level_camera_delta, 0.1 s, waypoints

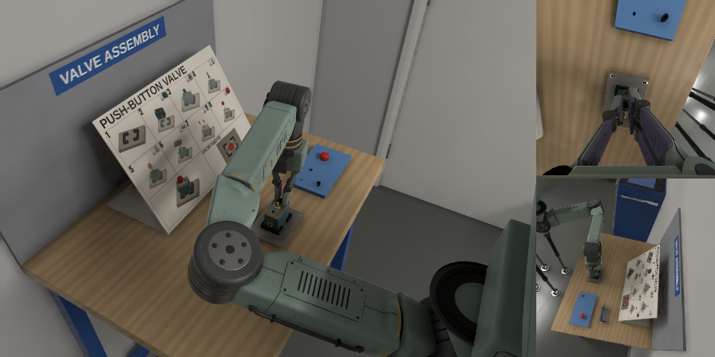R 51 684 714, -1 100 0, 95 1 -31, 8. Base. Camera 1628, 2 67 74, 100 -3 0

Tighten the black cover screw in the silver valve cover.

R502500499500532500492 B499500500
